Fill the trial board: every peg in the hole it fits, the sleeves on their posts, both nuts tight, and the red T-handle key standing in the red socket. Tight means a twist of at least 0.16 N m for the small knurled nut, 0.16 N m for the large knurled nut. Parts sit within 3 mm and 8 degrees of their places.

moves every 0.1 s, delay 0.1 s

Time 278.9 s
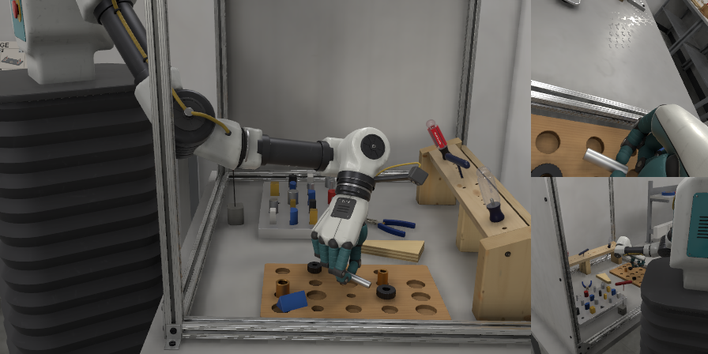C519 R531620475500600499455499411001t518534606i519555608m506545565r490542558l479541552e462559499

R496494498504487506500
R498495499502488506500
R498496499501489506500
R499496500501490506500
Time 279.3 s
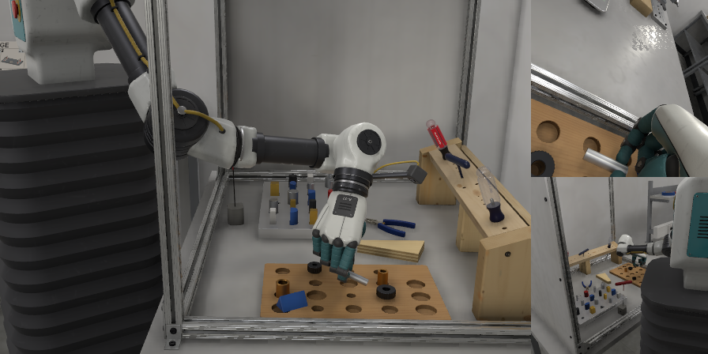C519 R529619474491600502472499404001t518534606i519555608m506545565r490542558l479541552e460558496

R500496500500489507500
R501497500499488508500
R500497500499487509500
R500497500499486509500
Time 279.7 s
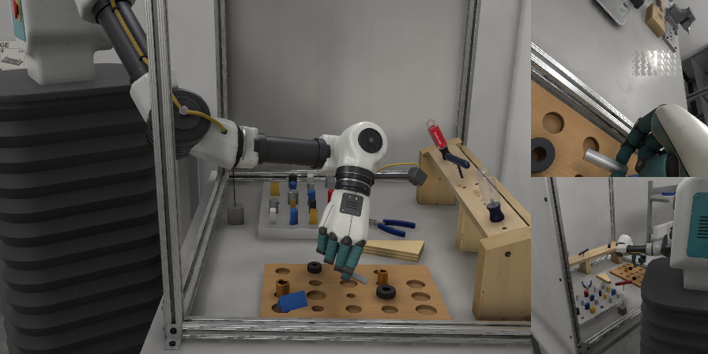C519 R529618474479598499489497401001t518534606i519555608m506545565r490542558l479541552e461559498

R500497500498486509500
R500497500498486509500
R500496500499485510500
R500497500499485510500
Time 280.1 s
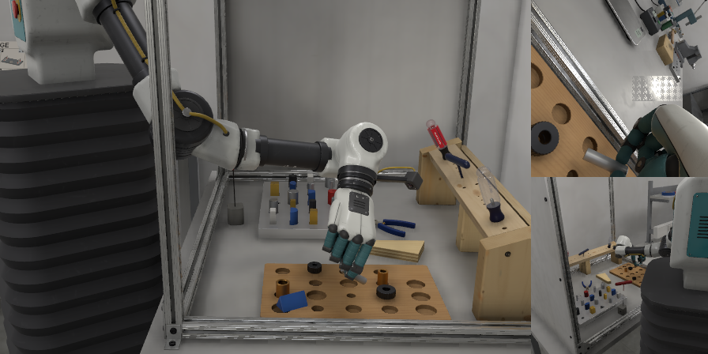C519 R529617473466594492511495401001t518534606i519555608m506545565r490542558l479541552e462560500

R500497500499485509500
R500497500499486509500
R500497500499486509500
R500497500499486509500
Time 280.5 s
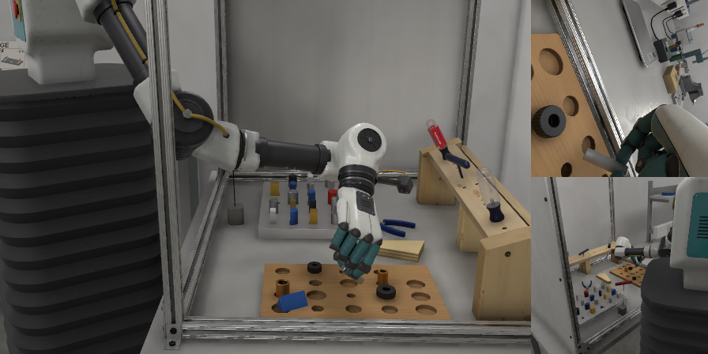C519 R529616472456588483532497405001t518534606i519555608m506545565r490542558l479541552e462560502

R499497500498488508500
R499498501498490507500
R500498502497490506500
R501497502496490505500
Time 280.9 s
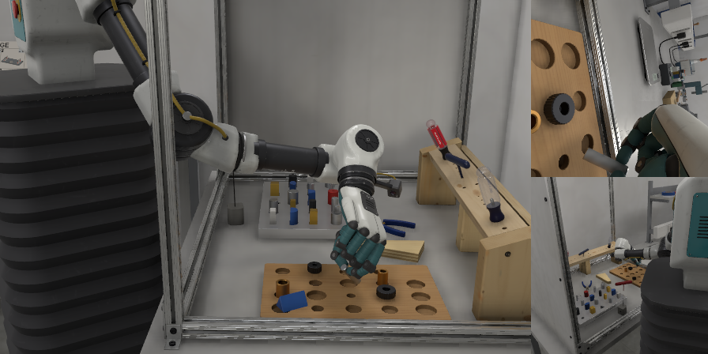C519 R529616472450582472548499412001t518534606i519555608m506545565r490542558l479541552e461562503

R501498503494490504500
R500498503493489505500
R500499504492488505500
R501498503491487505500
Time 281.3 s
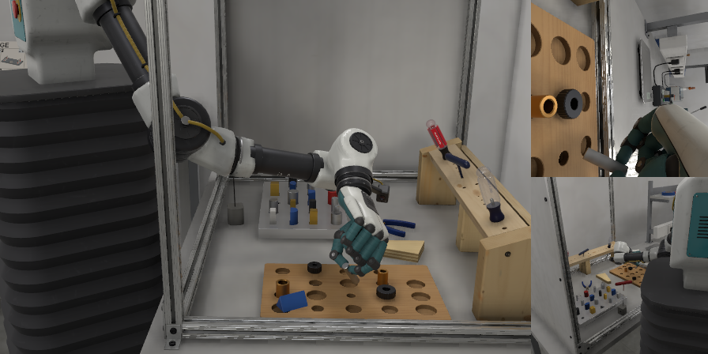C519 R530615472450575457561495421001t518534606i519555608m506545565r490542558l479541552e459564506

R501499503491486506500
R501499503491487506500
R501499503492487506500
R501498503492486506500
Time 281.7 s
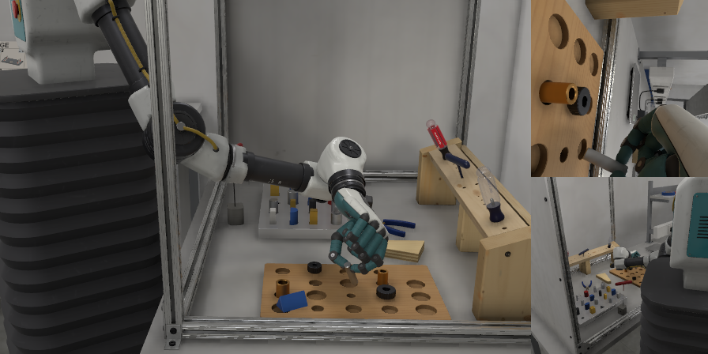C519 R531615473454564439576493435001t518534606i519555608m506545565r490542558l479541552e456566509

R501498503492486507500
R500499503492487507500
R500499503492487506500
R501499503493486506500
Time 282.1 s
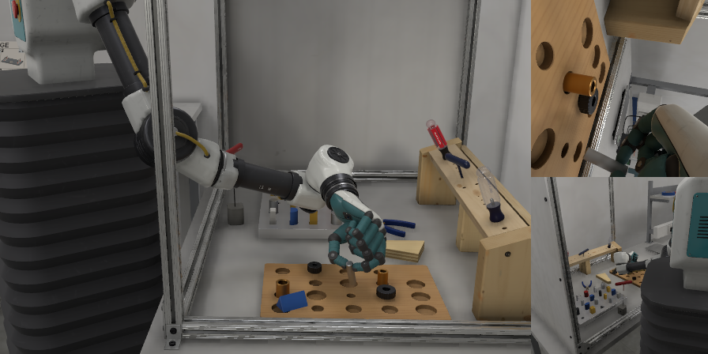C519 R532615473462552423588494453001t518534606i519555608m506545565r490542558l479541552e452568509

R500499502494487506500
R500499502494489505500
R499502502495492504500
R500504502497495503500
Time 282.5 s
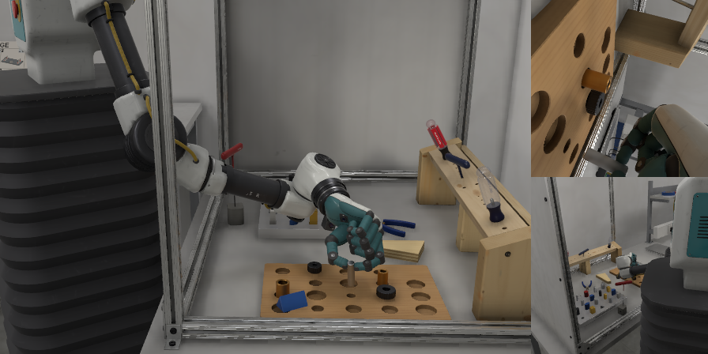C519 R532615473471542414595498468001t518534606i519555608m506545565r490542558l479541552e448569509

R500506501499497502500
R500506500
R499504500
hold
